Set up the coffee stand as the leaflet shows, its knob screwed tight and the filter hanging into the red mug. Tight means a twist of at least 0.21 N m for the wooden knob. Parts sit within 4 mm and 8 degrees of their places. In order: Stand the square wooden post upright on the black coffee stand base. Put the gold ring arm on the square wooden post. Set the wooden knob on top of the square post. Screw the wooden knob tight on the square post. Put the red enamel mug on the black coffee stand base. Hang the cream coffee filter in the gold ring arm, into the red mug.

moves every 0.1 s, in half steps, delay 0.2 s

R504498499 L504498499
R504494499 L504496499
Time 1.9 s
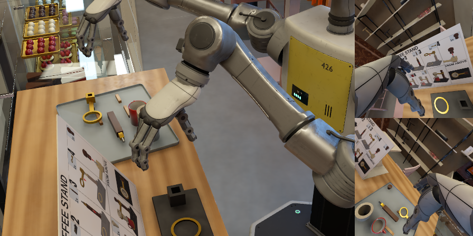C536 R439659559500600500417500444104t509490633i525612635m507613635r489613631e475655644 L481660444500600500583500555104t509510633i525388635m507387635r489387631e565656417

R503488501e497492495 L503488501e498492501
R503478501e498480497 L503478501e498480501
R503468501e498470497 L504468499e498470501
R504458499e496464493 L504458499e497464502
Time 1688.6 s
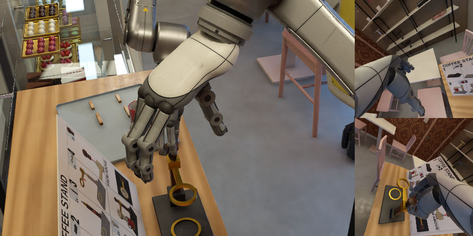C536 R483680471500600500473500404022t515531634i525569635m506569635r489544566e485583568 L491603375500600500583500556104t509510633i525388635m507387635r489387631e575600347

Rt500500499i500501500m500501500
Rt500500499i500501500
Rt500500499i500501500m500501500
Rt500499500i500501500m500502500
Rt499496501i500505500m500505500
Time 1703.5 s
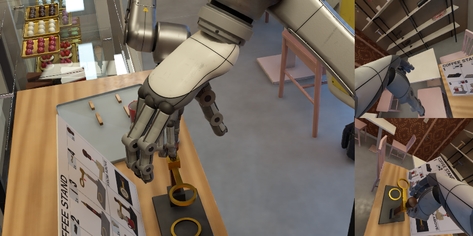C536 R483680471500600500473500404035t514525634i526576636m507576635r489544571e485583568 L491603375500600500583500556104t509510633i525388635m507387635r489387631e575600347

Ri500494500m500495500
Rt501504501i500496500m500496500
Rt500499500i500499500m500499500
Rt500508498i499495498m500496498r500500499
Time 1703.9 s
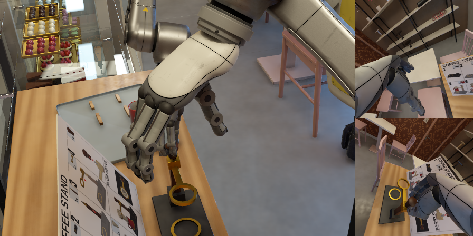C536 R483680471500600500473500404025t515529635i526570636m507571636r489544571e485583568 L491603375500600500583500556104t509510633i525388635m507387635r489387631e575600347

Rt501517494i499491497m499492496r500500497
Rt502519494i499491497m499491496
Rt501519494i499491497r500500497
Rt501519494i498490497r500500497
Rt501520494i498489497m500490497r500500497
Rt501520494r500500497
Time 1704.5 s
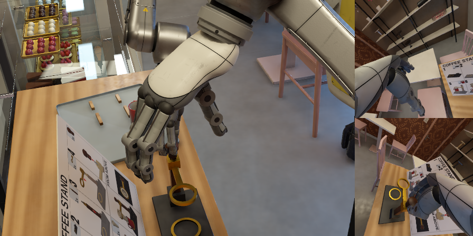C536 R483680471500600500473500404022t515531633i526568635m506569634r489544568e485583568 L491603375500600500583500556104t509510633i525388635m507387635r489387631e575600347

Rt501520494m500491497r500501497
Rt501510497i499495498m500496498r500500499
Rt500501500i500501500m500501500r500500502
Rt500499500
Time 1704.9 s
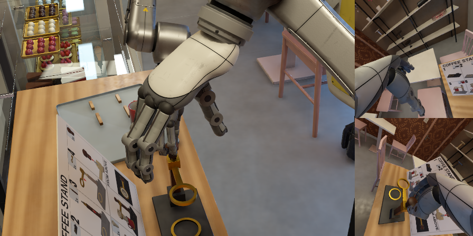C536 R483680471500600500473500404022t515531634i526568635m506569635r489544564e485583568 L491603374500600500583500556104t509510633i525388635m507387635r489387631e575600347

Ri500501500m500501500
Ri500501500m500501500
Rt500499500i500501500m500501500
Rt499496500i500504500m500505500
Rm500504500
Ri500504500r500500501
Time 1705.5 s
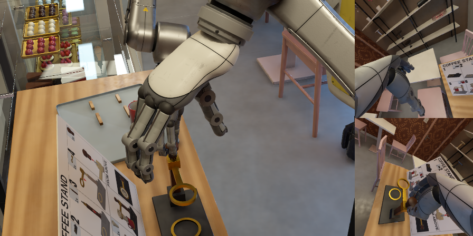C536 R483680471500600500473500404028t515528634i526571635m506572635r489544566e485583568 L491603374500600500583500556104t509510633i525388635m507387635r489387631e575600347

Rt500499500i500503500m500502500r500499503
Rr500499504
hold
Rr500500502
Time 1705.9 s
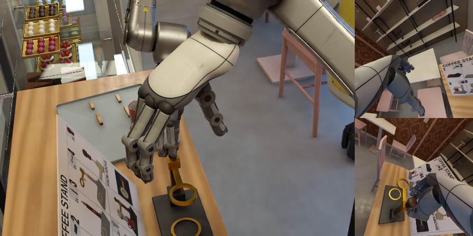C536 R483680471500600500473500404035t514525634i526576635m506576635r489543569e485583568 L491603374500600500583500556104t509510633i525388635m507387635r489387631e575600347

hold
Rt500503500i500497500m500497500
Rt501504500i500495500m500496500r500500501
Rm500496500
Rt501503500i500495500m501496500
Rt500503500m501496500
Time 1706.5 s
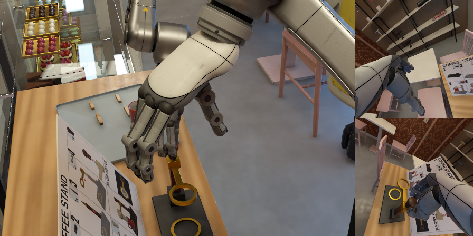C536 R483680471500600500473500404029t515528634i526573635m506573635r489543571e485583568 L491603374500600500583500556104t509510633i525388635m507387635r489387631e575600347

Rt500503500m500497500
Rt500507499i499497499m500497499r500500499
Rt501516496i498493498m499494497r500500497
Rt502522493i498490497m499491496
Rt501519493i499491497r500500497
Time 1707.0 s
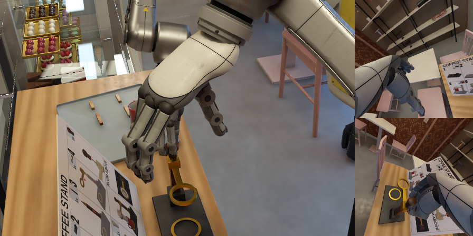C536 R483680471500600500473500404024t515530634i526569635m507570635r489543571e485583568 L491603374500600500583500556104t509510633i525388635m507387635r489387631e575600347

Rt501519494i499489497m500490497r500500497
Rt501518495r500500497
Rt500513497i499493498m500494498r500500497
Rt500512497r500500497
Rt500511497i499495498m500496498r500501497
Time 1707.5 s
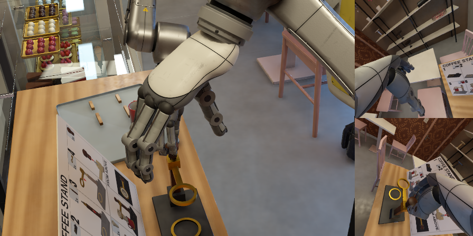C536 R483680471500600500473500404022t515531634i526568635m507569635r489543566e485583568 L491603374500600500583500556104t509510633i525388635m507387635r489387631e575600347

Rt500506498i499497499m500498499r500500499
Rt500501500i500499500m500499500r500500502
Rt500499500i500500501m500500501
Ri500501500m500501500
Rt500499500
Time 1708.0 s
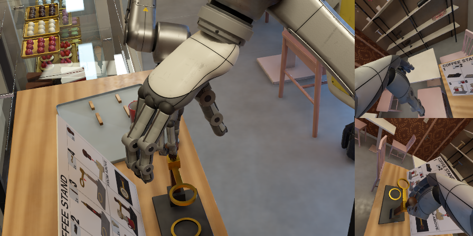C536 R483680471500600500473500404024t515529634i526569635m506570635r490543564e485583568 L491603374500600500583500556104t509510633i525388635m507387635r489387631e575600347

Ri500501500m500502500
Rt499496500i500505500m500506500
Rt499496500i500506500r500500503
Rr500500504
Rt500499500r500500504
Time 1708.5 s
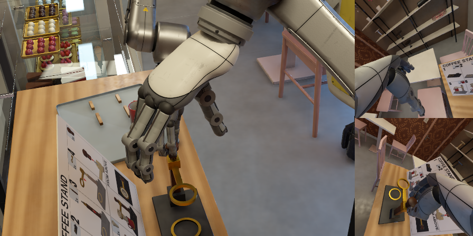C536 R483680471500600500473500404033t514526634i526574635m506575635r489543566e485583568 L491603374500600500583500556104t509510633i525388635m507387635r489387631e575600347

Rr500500503
hold
hold
hold
Rt501504500i500497500m500497500
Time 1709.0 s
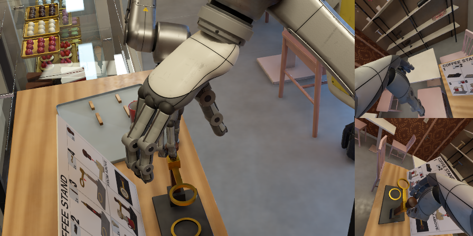C536 R483680471500600500473500404036t514525634i526576635m506576635r489543571e485583568 L491603374500600500583500556104t509510633i525388635m507387635r489387631e575600347

Rt501505500i500495500m500495500
hold
Rt501504500i500495500m500495500
Rt501504500
Rt500504499i499498499m500498499
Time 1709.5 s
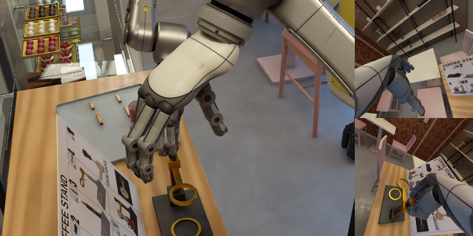C536 R483680471500600500473500404027t515529634i526571635m506572635r489543571e485583568 L491603375500600500583500556104t509510633i525388635m507387635r489387631e575600347

Rt501513496i499495498m500495497r500501498
Rt502521493i498491497m500491496r500500497
Rt502521493r500500497
Rt501520493i498490497r500500497
Rt501521493i499489497m500489496r500500497
Rt501521493r500500497
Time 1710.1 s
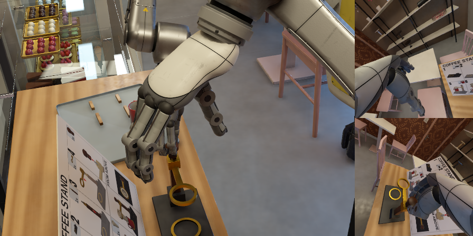C536 R483680471500600500473500404022t516532633i525569635m506570634r489544568e485583568 L491603375500600500583500556104t509510633i525388635m507387635r489387631e575600347

Rt501521493r500500497
Rt501511497i499495498m500495498r500500499
Rt500501500i499501500m499500500r500500502
Rt500499500m500501500
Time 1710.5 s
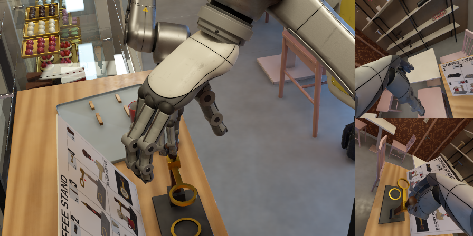C536 R483680471500600500473500404022t515531634i526569635m507570635r489544564e485583568 L491603375500600500583500556104t509510633i525388635m507387635r489387631e575600347

Ri500501500m500501500
Ri500501500m500501500
Rt500500499i500502500m500501500
Rt500497500i500504500m500505500
Rm500504500
hold
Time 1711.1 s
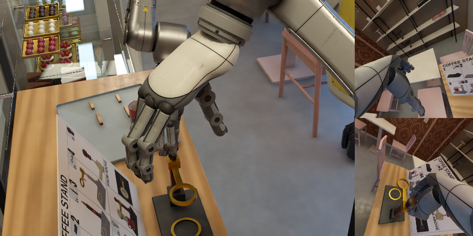C536 R483680471500600500473500404028t515528633i526572635m507572635r489544566e485583568 L491603374500600500583500556104t509510633i525388635m507387635r489387631e575600347

Rt500498500i500502500m500501500r500500502
Rm500501500r500500503
Rr500500504
Ri500501500
hold
